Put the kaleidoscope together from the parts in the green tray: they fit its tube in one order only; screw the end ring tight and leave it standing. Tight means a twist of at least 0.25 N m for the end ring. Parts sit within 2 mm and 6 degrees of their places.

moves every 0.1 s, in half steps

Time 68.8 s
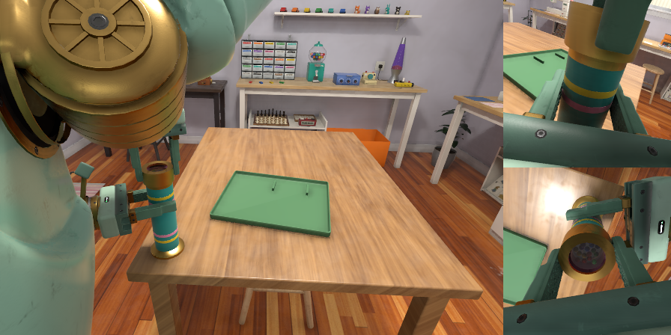C527 R458561368499600499411499455056e519467360 L463575371592500540540500408049e352537339

R499498498500536500500
R499498498500536500500
R500498500500536500500e509512501
R500498500500536500500
R500498500500538500500
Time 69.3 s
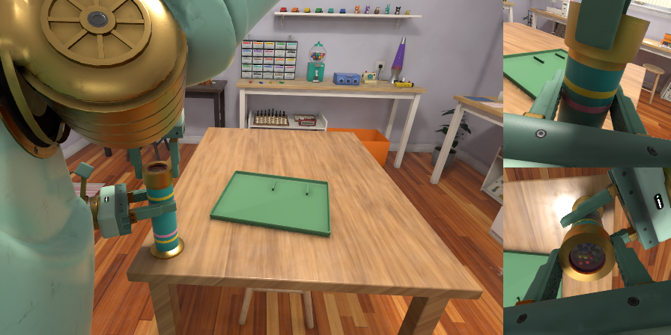C527 R458562368499600499400499492056e520469361 L463575371592500540540500408049e352537339

R499498498502536499500
R499498498502536499500
R500500500500536500500
R500500500500536500500
R500498500500536500500
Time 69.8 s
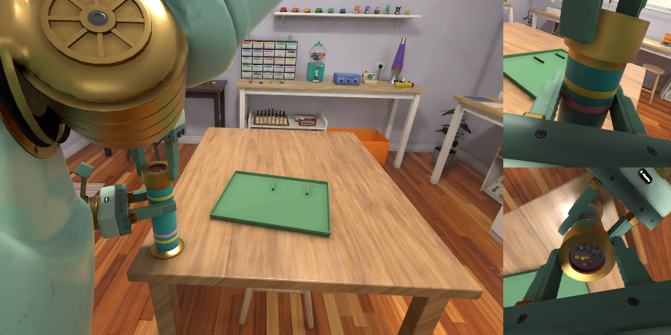C527 R458562368499600500403499523056e520470361 L463575371592500540540500408049e352537339

R499498498500536500500
R499498498500536500500
R499500498502536499500
R500500500500536500500
R500500500500536500500
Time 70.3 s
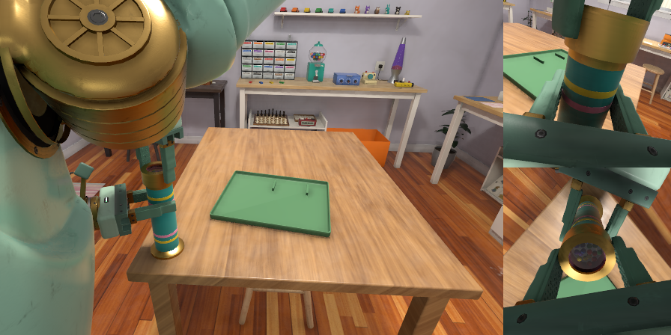C527 R458562368499600500418500558056e521470361 L463575371592500540540500408049e352537339

R500500500500536500500
R500500500500536500500e507510502
R500500500500536500500
R502500499502536499500
R499500498502536499500
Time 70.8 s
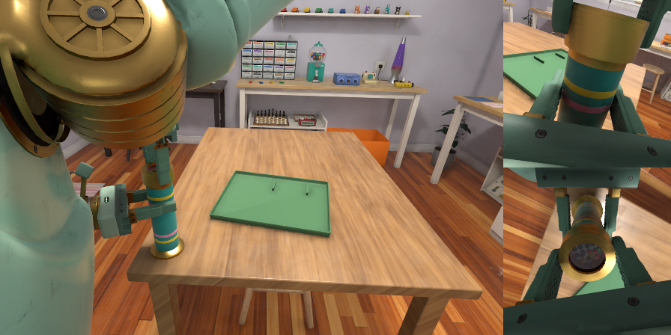C527 R458562368499600500443500582056e522472361 L463575371592500540540500408049e352537339

R500500500500536500500
R500500500500536500500
R501500497500538500500
R501500497500534500500
R501500497500520500500
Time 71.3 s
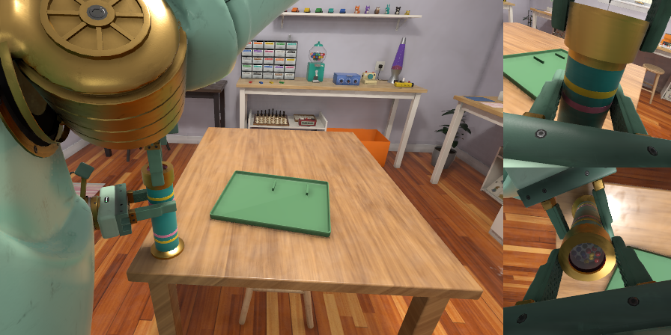C527 R458562368499600500474500597056e522473361 L463575371592500540540500408049e352537339

hold
hold
R500500500500516500500
R500500500500532500500e503510501
R500500500500536500500
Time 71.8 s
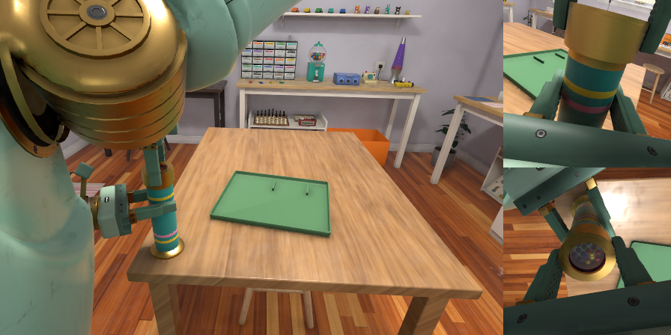C527 R458562368499600499488500599056e523474361 L463575371592500540540500408049e352537339

R500500500500536500500
R500500500502536499500
R502500499502536499500
R502500499500536500500
R500500500500538500500
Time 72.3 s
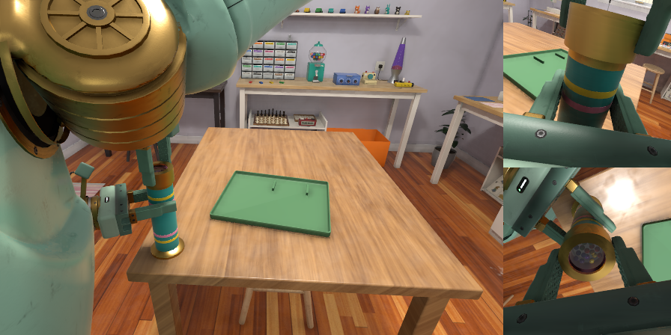C527 R458562368499600499523501597056e524475361 L463575371592500540540500408049e352537339

R500500500502538499500
R500500500502536499500e503508501
R499500498500536500500
R499500498500536500500
R499500498502536499500
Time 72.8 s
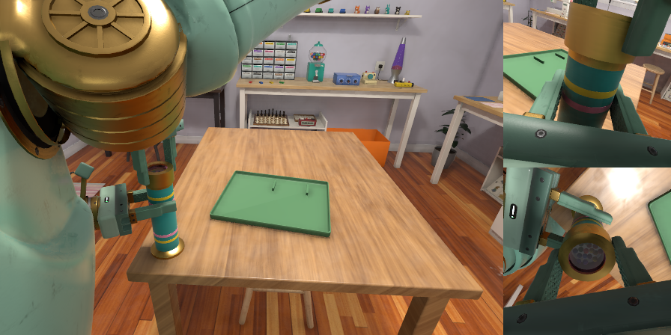C527 R458562369499600499555501583056e524477362 L463575371592500540540500408049e352537339

R499500498500536500500
R502500499500536500500
R502500499500536500500
R502500499500536500500
R500500500502536499500e501508502
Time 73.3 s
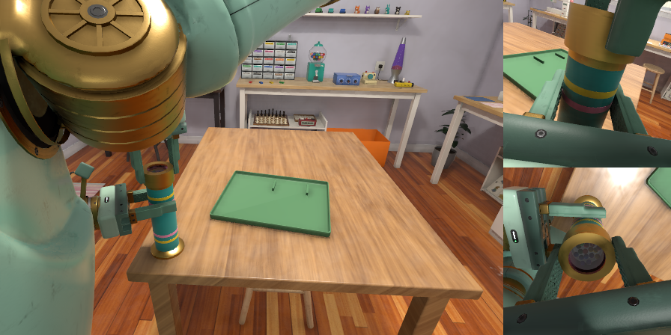C527 R458562369499600499580501560056e525478361 L463575371592500539539501408049e352537339

R499502498501536497500
R499502498499536498500
R500500500500536500500
R500500500500536500500
R500502500500536500500
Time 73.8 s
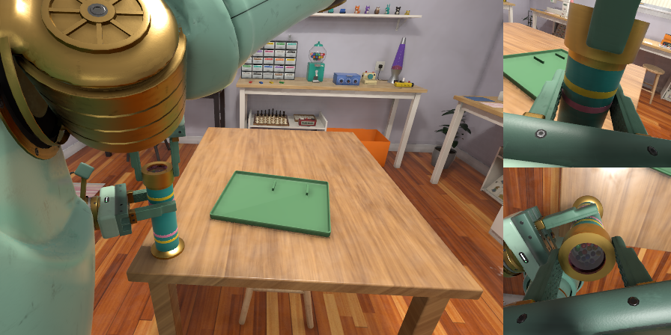C527 R458562369499600500596501529056e525479362 L463575371592500540540500408049e352537339

R500502500500536500500
R502500499500536500500e504512500
R502500499500536500500
R499500498500536500500
R499500498500536500500
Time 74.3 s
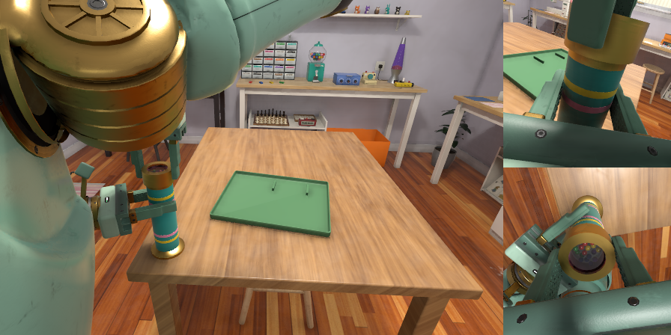C527 R458562369499600499600501494056e526481362 L463575371592500540540500408049e352537339

R500500500500536500500
R502500499500536500500
R502500499500536500500
R499500498499538498500
R499502498499538498500
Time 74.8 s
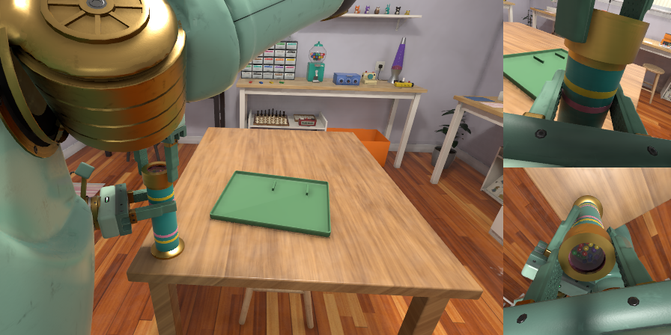C527 R458562369499600499592501460056e526482362 L463575371592500539539500408049e352537339

R499502498500536500500
R501502497500536500500e504512500
R500500500500536500500
R500502500500536500500
R499502498500536500500
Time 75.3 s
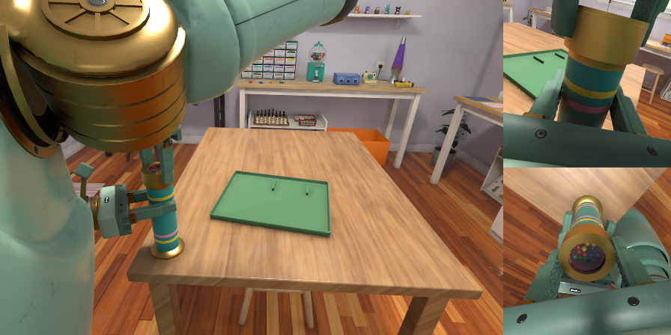C527 R458562368499600499573500431056e527484362 L463575371592500539539500408049e352537339

R499502498500536500500
R499502498500536500500
R500502500500536500500
R500502500500536500500
R500502500500536500500
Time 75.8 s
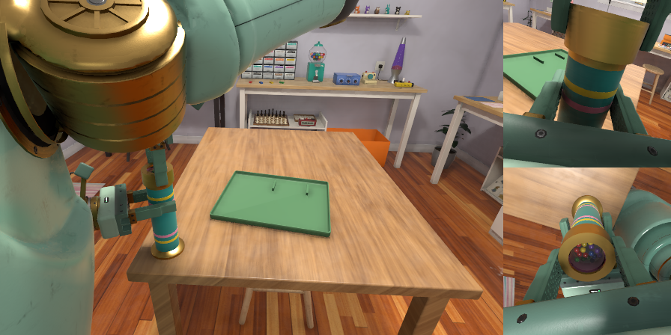C527 R458562368499600500545500411056e527484362 L463575371592499539539500408049e352537339

R499500498500536500500
R500500500500536500500e504512500
R500500500500534500500
R502500499500520500500
R501500497500506500500
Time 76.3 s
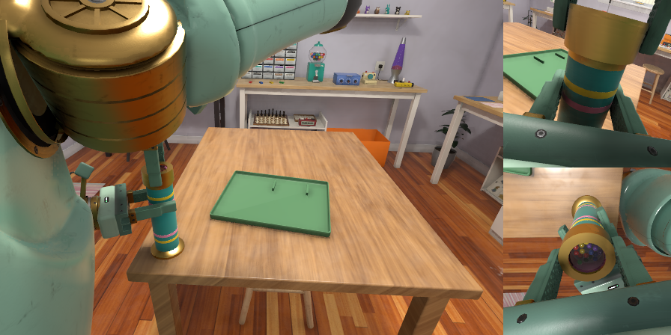C527 R458562368499600500517500401056e528486362 L463575371592500540540500408049e352537339

hold
hold
R500500500500500500514
R500498500500496500500
R500498500500480500500
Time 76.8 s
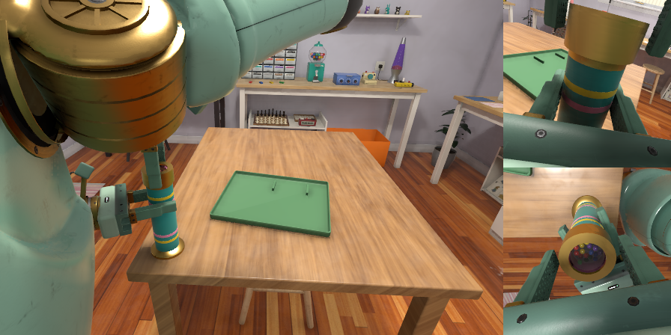C527 R458562368499600500520500402070e528486362 L463575371592500540540500408049e352537339

R499500498500458500500
R499500498500430500500
R499500498502410499500
R500498500502402499500e494488500
R499498498500400500500
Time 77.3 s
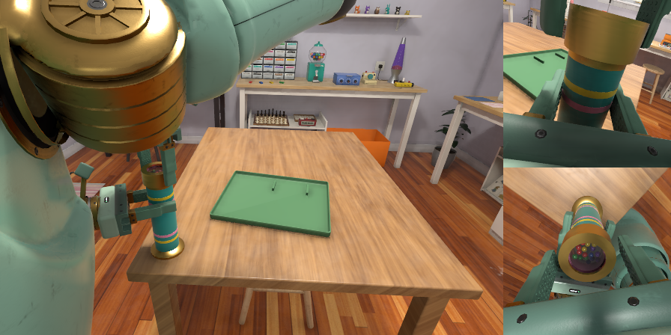C527 R458562368500600500575500434070e526483362 L463575371592500540540500408049e352537339

R499498498500400500500
R499498498501400502500
R499498498501402502500e499492498
R502498499502402499500
R502500499502400499500
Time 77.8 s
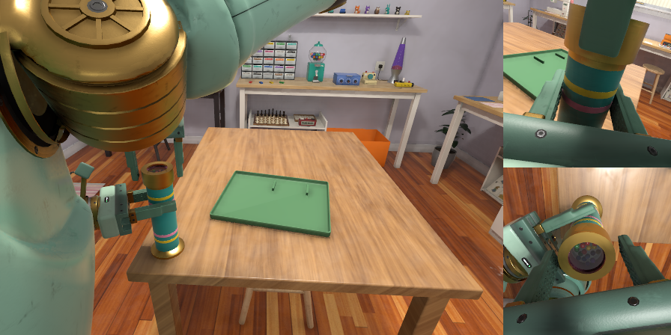C527 R458562369500600500595500532070e525480362 L463575371592500540540500408049e352537339

R499500498500400500500e496488500
R499498498500400500500
R500498500501400502500
R500498500501402502500e497492497
R500498500500402500500
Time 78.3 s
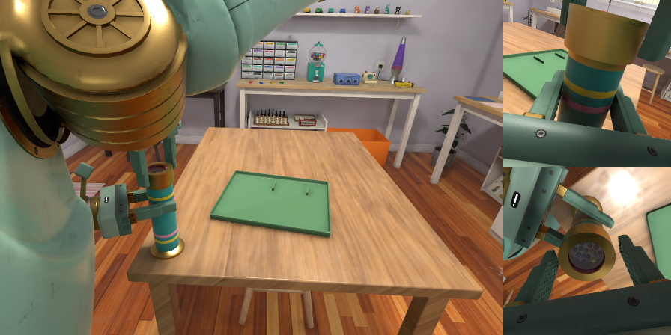C527 R458562368499600500529501596070e524476362 L463575371592500540540500408049e352537339

R501498497502400499500
R499498498503400501500
R499500498500402500500e494490500
R500500500500402500500
R500500500500400500500
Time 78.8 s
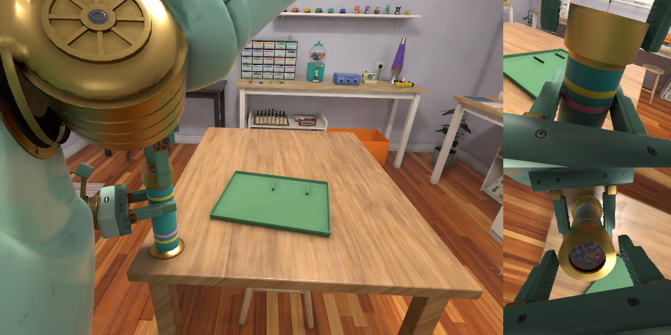C527 R458562368499600500440500580070e522472361 L463575371592500540540500408049e352537339

R499498498500400500500
R501498497500400500500e496492500
R502500499500400500500
R500500500501402502500
R499498498503402501500
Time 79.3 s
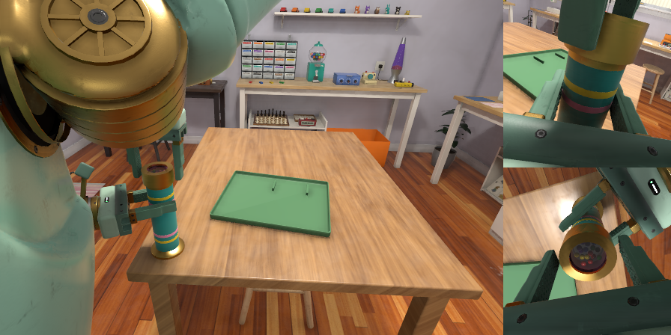C527 R458562368499600500400499507070e520469361 L463575371592500540540500408049e352537339

R499498498502400499500
R500500500502404499500e491490499
R500500500500422500500
R499498498500444500500
R500498500500470500500
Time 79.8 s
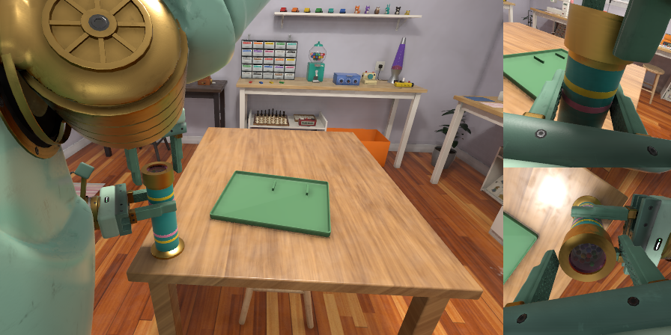C527 R458562368499600500424499434070e518466360 L463575371592500540540500408049e352537339

hold
hold
R499498498500500500497
hold
R499500498500500500497
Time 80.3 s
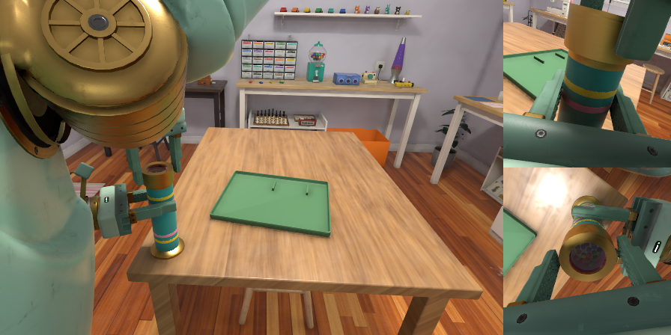C527 R458562368499600500428499431064e518466360 L463575371592500540540500408049e352537339

hold
R500498500500500500497
R500498500
R499500498502500499497
R499500498
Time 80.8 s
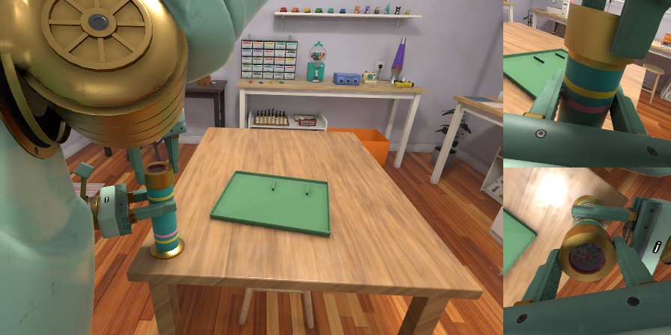C527 R458562368499600500427499431058e518466360 L463575371592500540540500408049e352537339

R500498500500500500497
hold
hold
L499498498
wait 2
R499498498500530500500
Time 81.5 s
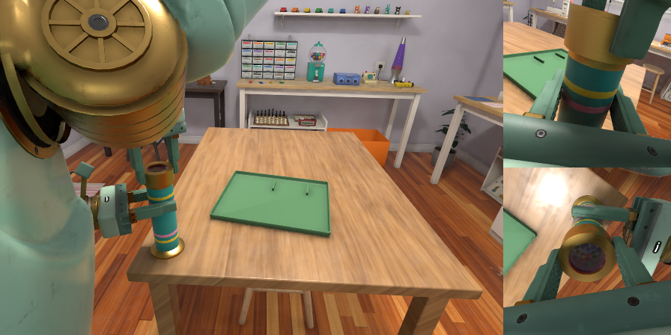C527 R458562368499600500425499433057e518466360 L463575371592500540540500408049e352537339

R499498498500560500500
R499498498500570500500e505512502
R500498500500570500497
R500500500500570500500
R500500500500568500500
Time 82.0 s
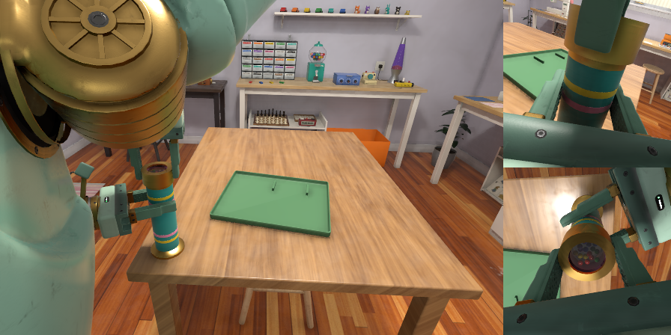C527 R458562368499600500400499493056e519468361 L463575371592500540540500408049e352537339

R500498500500568500500
R499498498500570500500e507512502
R499500498500570500500
R499500498498570501500
R499500498498570501500
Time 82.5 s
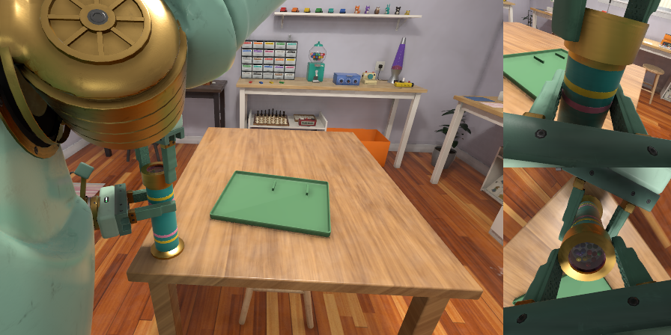C527 R458562368499600500417500556056e520471361 L463575371592500540540500408049e352537339

R499500498500568500500
R499500498500568500500
R499500498500570500500e507514502
R502500499500570500500
R502500499500570500500
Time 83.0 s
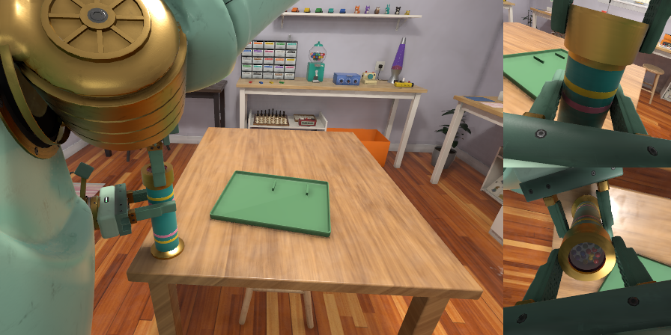C527 R458562368499600500469500595056e522473361 L463575371592500540540500408049e352537339

R499500498500570500500
R499498498500570500500
R499498498500568500500e507514502
R499500498500564500500
R500500500500540500500
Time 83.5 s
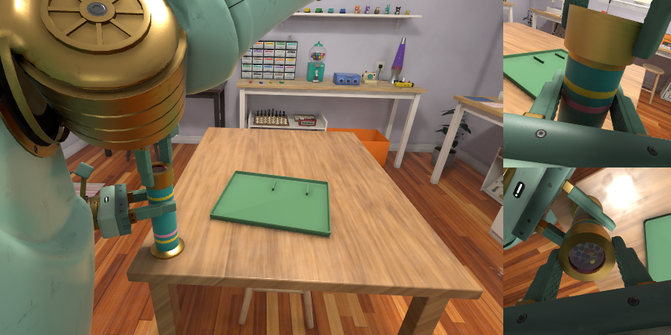C527 R458562368500600500530500595056e523476362 L463575371592500539539500408049e352537339

R500500500500514500500
hold
hold
R499498498500528500500
R499500498500558500500
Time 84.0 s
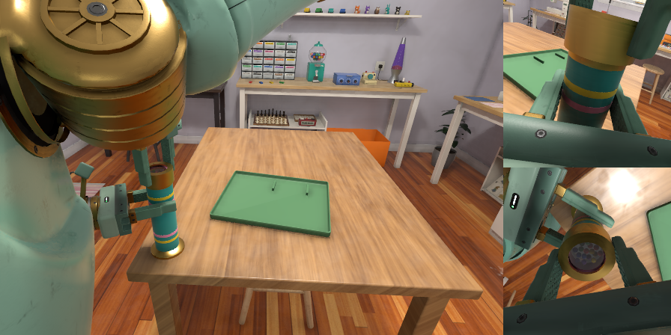C527 R458562368500600499546501589056e524476362 L463575371592500540540500408049e352537339

R500500500500570500500
R500498500500570500500
R500498500500568500500e504514500
R499498498500568500500
R499500498500570500500
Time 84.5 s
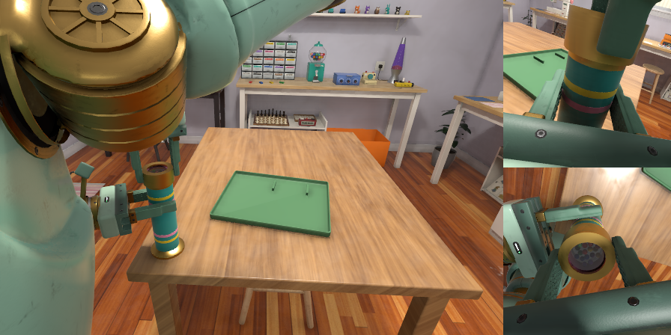C527 R458562369499600499588501548056e525479362 L463575371592500540540500408049e352537339

R500500500500570500500
R500498500500570500500
R500500500500570500500e504512500
R500500500500570500500
R500498500499570498500
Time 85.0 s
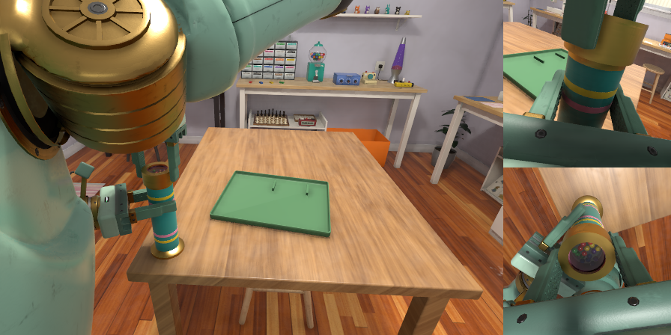C527 R458562369499600499597501477056e526481362 L463575371592500540540500408049e352537340

R500498500499568498500e503512503
R500500500500568500500
R502500499500570500500
R499498498500570500500
R499498498500570500500
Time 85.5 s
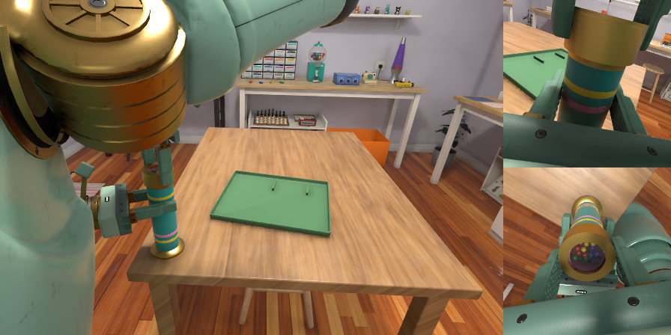C527 R458562368499600499562500422056e527484362 L463575371592500539539500408049e352537339

R499500498500570500500
R500500500500568500500
R500498500499564498500e503514503
R500498500500540500500
R499500498500514500500
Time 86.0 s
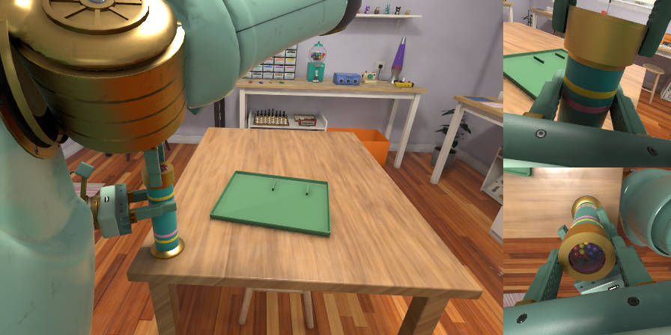C527 R458562368499600499516500401056e527487363 L463575371592500540540500408049e352537339

hold
hold
R500498500500500500514
hold
hold
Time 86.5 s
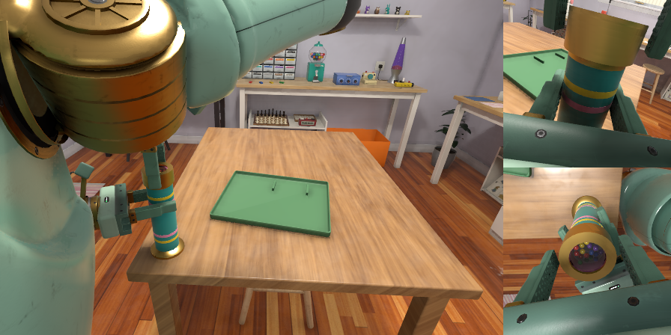C527 R458562368499600499516499401070e527487363 L463575371592500540540500408049e352537339

hold
R499500498500496500500
R499500498500478500500
R501500497500456500500
R501498497503430501500
R500498500503410501500
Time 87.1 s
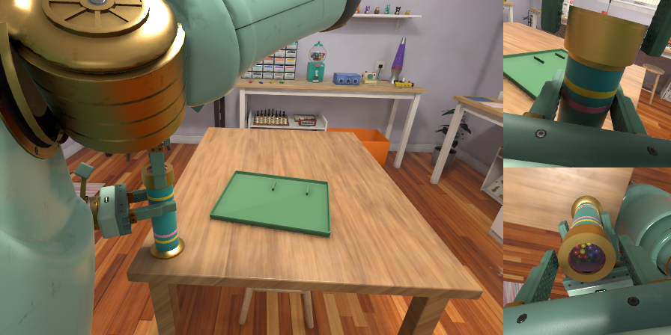C527 R458562368499600500547500411070e527485362 L463575371592500540540500408049e352537339

R500498500500402500500
R500498500500402500500
R499498498500402500500e494490500
R499500498502400499500
R499500498503400501500
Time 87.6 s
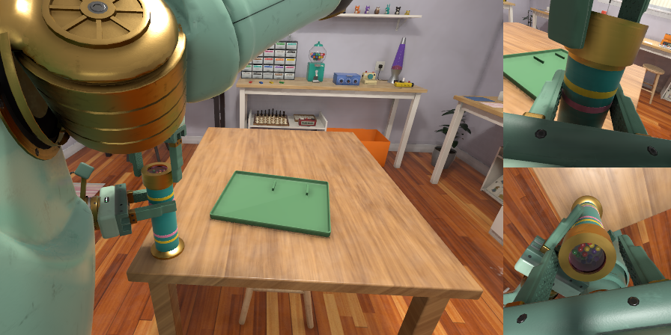C527 R458562369500600499599500485070e525481362 L463575371592500540540500408049e352537339

R499498498500400500500
R500498500500400500500e494488500
R500500500500402500500
R501500497501402502500
R501498497501400502500e499492496
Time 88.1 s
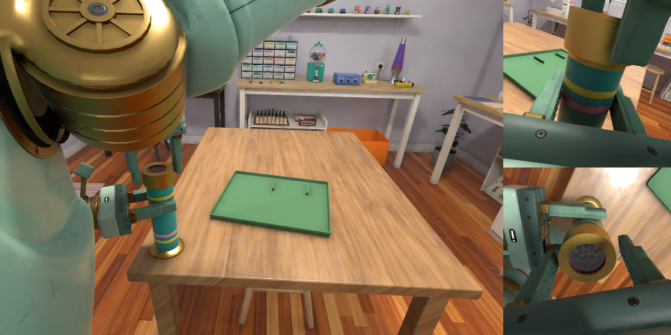C527 R458562369500600499570501571070e524477362 L463575371592500540540500408049e352537339

R499498498502400499500
R500498500502400499500
R500498500500400500500e493488498
R499498498500402500500
R499500498501402502500
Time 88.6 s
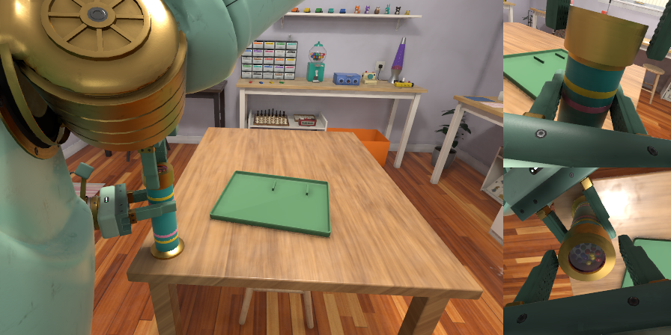C527 R458562368500600500492500600070e522474362 L463575371592500540540500408049e352537339

R500500500501400502500
R500498500500400500500e496490500
R500498500500402500500
R501500497502402499500
R501500497502400499500
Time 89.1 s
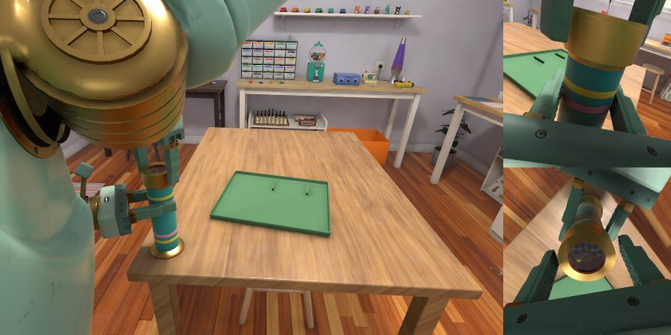C527 R458562368499600500410499544070e520470361 L463575371592500540540500408049e352537339

R500498500500400500500e493490498
R500498500500400500500
R502500499500400500500
R499498498500404500500
R499498498500422500500
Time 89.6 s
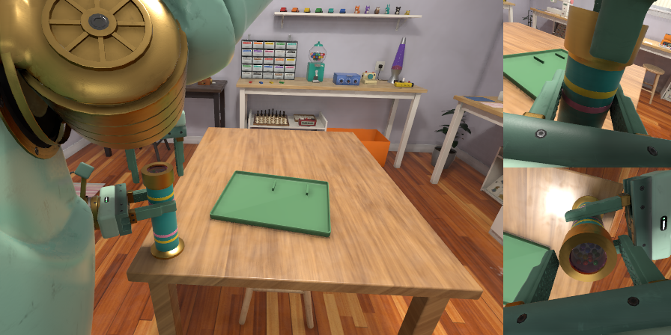C527 R458562368499600500412499453070e518467361 L463575371592500540540500408049e352537339

R501498497502444499500
R499498498500470500500
hold
R500500500500500500500
R500500500500502500497
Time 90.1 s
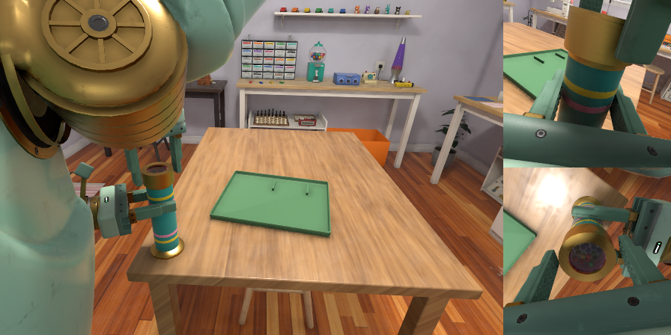C527 R458562368499600499428499431070e517466361 L463575371592500540540500408049e352537339

hold
R499498498500500500497
hold
R501498497502500499497
hold
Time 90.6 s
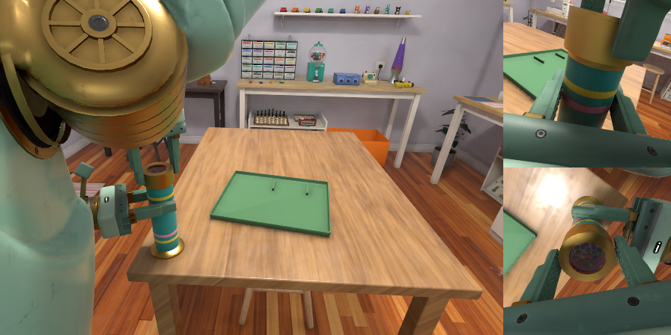C527 R458562368499600500427499431061e517465361 L463575371592500540540500408049e352537339

R500500500500500500497
hold
R500498500500500500497
R499498498
hold
R499500498500500500497
hold
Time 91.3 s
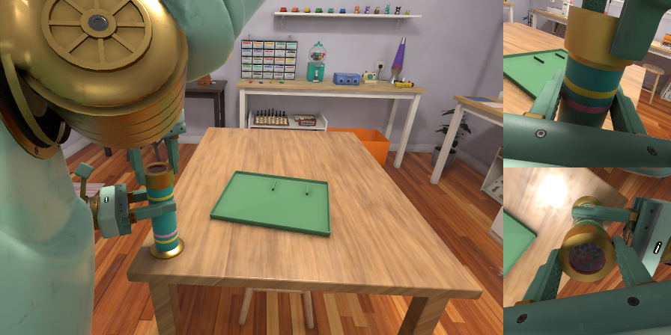C527 R458562368499600500427499431057e517466361 L463575371592500540540500408049e352537339

hold
R500498500500530500500e509510501
R500498500500562500500
R500500500500574500500
R499500498500574500500
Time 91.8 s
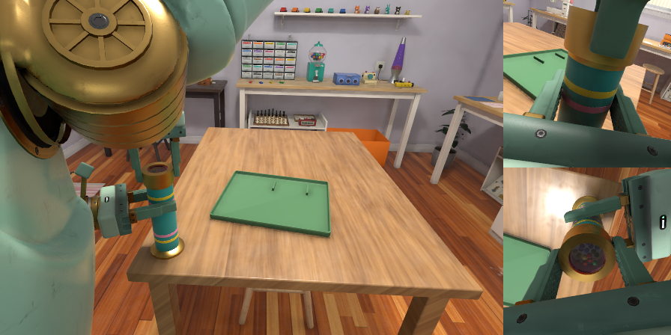C527 R458562368499600500407499462057e518467361 L463575371592500540540500408049e352537339

R499498498500572500500
R499498498500572500500
R500500500500574500500e510516503
R500500500500574500500
R502500499500572500500
